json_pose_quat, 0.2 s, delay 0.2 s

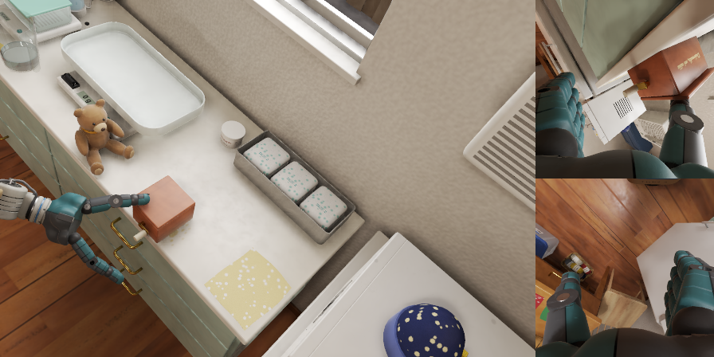R 662 -242 967, 0 0 -100, 0 100 0, 156, tips 0 -96 181, 43 93 184, 14 93 184, -14 93 184, -43 93 184. L 274 588 873, 95 -10 -28, 22 87 43, 156, tips 0 97 180, 43 -93 183, 14 -93 183, -14 -93 183, -43 -93 183. Camera 376 95 1820, 21 59 -78, 97 -3 24
{"right": {"position": [0.662, -0.242, 0.967], "rotation": [0.001, 0.000, -1.000, 0.001], "gripper": 0.156, "thumb": [0.000, -0.096, 0.181], "index": [0.043, 0.093, 0.184], "middle": [0.014, 0.093, 0.184], "ring": [-0.014, 0.093, 0.184], "little": [-0.043, 0.093, 0.184]}, "left": {"position": [0.274, 0.588, 0.873], "rotation": [0.589, 0.225, 0.768, 0.109], "gripper": 0.156, "thumb": [0.000, 0.097, 0.180], "index": [0.043, -0.093, 0.183], "middle": [0.014, -0.093, 0.183], "ring": [-0.014, -0.093, 0.183], "little": [-0.043, -0.093, 0.183]}}

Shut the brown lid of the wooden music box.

{"right": {"position": [0.661, -0.242, 0.967], "rotation": [0.002, 0.000, -1.000, 0.002]}, "left": {"position": [0.255, 0.533, 0.870], "rotation": [0.588, 0.219, 0.772, 0.099]}}
